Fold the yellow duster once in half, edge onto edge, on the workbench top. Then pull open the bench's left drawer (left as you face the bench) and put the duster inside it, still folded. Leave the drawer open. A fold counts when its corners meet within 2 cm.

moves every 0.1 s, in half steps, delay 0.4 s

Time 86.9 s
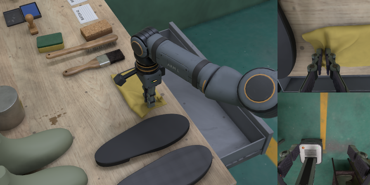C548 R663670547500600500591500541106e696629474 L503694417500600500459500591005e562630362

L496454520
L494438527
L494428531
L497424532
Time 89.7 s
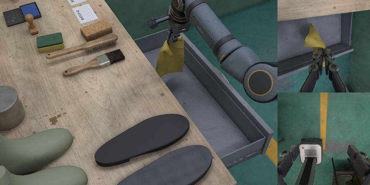C548 R663670547500600500591500541106e696629474 L524680472487591538471459587003e574643382

hold
hold
hold
hold
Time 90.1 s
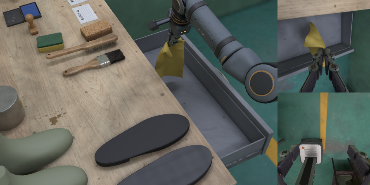C548 R663670547500600500591500542106e696629474 L524681473487591539471459586003e574643382

hold
hold
hold
hold
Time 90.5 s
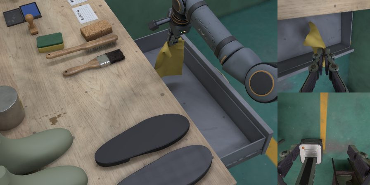C548 R663670547500600500591500541106e696629474 L524681473487591539471459586003e574643382

hold
hold
hold
hold
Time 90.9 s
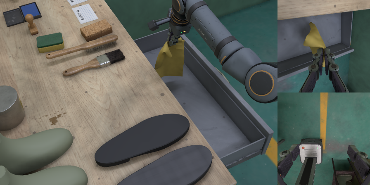C548 R663670547500600500591500541106e696629474 L524681473487591539471459586003e574643382

hold
hold
hold
hold
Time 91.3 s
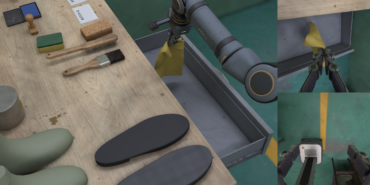C548 R663670547500600500591500541106e696629474 L524681473487591539471459586003e574643382

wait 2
L507506487
L512516477498500498500
L519530462494500498500
L524540452492502497500
L529548443490502497500
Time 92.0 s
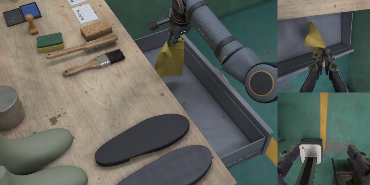C548 R663670547500600500591500541106e696629474 L524681472487591539471459586003e574643382

L531552439488500495500
L531554437486500495500
L531556437483500493500
L531556437483498493500
